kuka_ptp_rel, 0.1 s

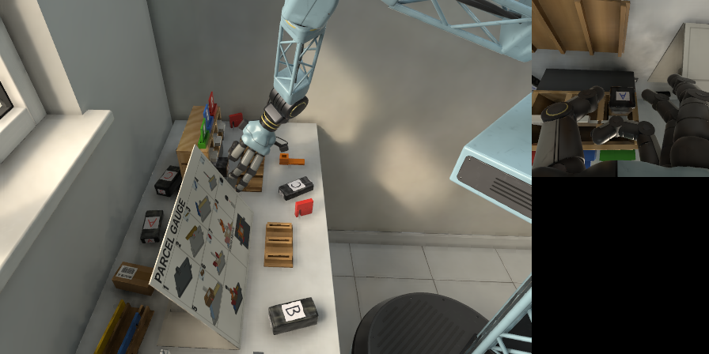R joints -41 66 -28 105 -54 -42 -42, 745 319 115, 37 45 -82, -74 67 3, 65, tips 0 -40 176, 30 87 178, 0 48 178, -30 -25 119. Torso joints 731. Base. Camera 18 814 840, 57 -48 -67, -65 -76 0

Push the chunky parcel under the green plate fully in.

PTP_REL {A1 -0.27, A2 0.06, A3 -0.13, A4 0.30, A5 0.81, A6 0.09, A7 -0.54}
GRIP(66.1)
